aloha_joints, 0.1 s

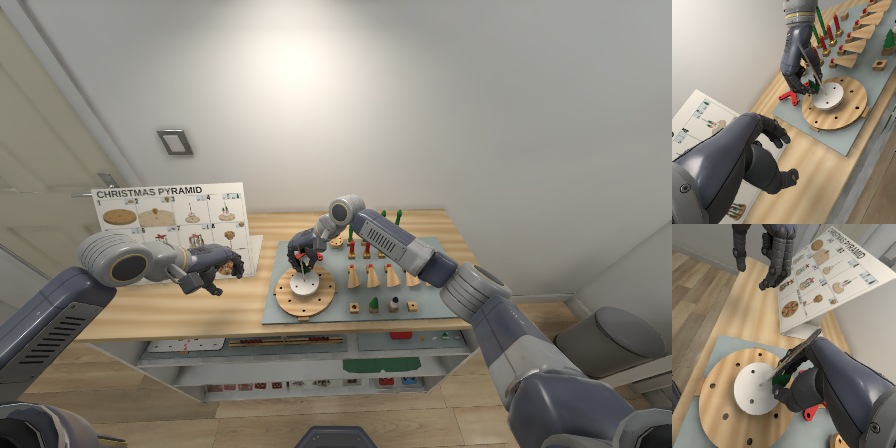R joints 7 65 -65 65 78 -68 -21, 514 99 93, -15 4 -99, 31 95 -1, 12, tips 16 32 124, 24 57 125, 6 60 124, -10 43 56, -22 42 50. L joints 83 69 -80 119 72 -71 5, 425 266 152, 0 0 -100, -90 43 0, 40, tips 15 -19 124, 24 -74 125, 6 -74 125, -10 -40 66, -21 -39 59. Torso joints 631. Base. Camera 117 2 619, 74 0 -67, 1 -100 0
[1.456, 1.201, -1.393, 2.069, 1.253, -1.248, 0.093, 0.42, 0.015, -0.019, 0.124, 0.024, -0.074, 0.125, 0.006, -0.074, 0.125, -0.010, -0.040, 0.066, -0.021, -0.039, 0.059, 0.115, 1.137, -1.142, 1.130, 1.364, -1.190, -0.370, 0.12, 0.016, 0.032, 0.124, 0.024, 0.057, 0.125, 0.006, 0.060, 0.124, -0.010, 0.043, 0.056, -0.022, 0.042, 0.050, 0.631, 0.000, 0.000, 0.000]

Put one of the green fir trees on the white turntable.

[1.456, 1.201, -1.393, 2.069, 1.253, -1.248, 0.094, 0.42, 0.015, -0.019, 0.124, 0.024, -0.073, 0.126, 0.006, -0.074, 0.125, -0.010, -0.040, 0.066, -0.021, -0.039, 0.059, 0.112, 1.133, -1.142, 1.126, 1.362, -1.186, -0.374, 0.00, 0.017, 0.045, 0.119, 0.023, 0.049, 0.122, 0.006, 0.052, 0.120, -0.010, 0.043, 0.055, -0.021, 0.041, 0.051, 0.631, 0.000, 0.000, 0.000]
